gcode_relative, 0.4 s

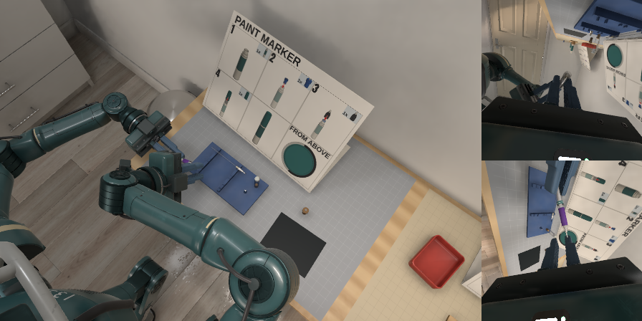R 442 97 181, 72 -13 -68, 65 49 59, 14. L 448 178 131, 0 -100 -9, 100 0 0, 10. Base. Camera 286 -167 898, 31 26 -91, 65 -76 0

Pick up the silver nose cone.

T1 G91 G1 X2.7 Y-9.2 Z4.4 A0.1 B1.5 C1.0 S22.2
T2 G91 G1 X0.0 Y0.0 Z0.0 A0.0 B0.0 C0.0 S0.4
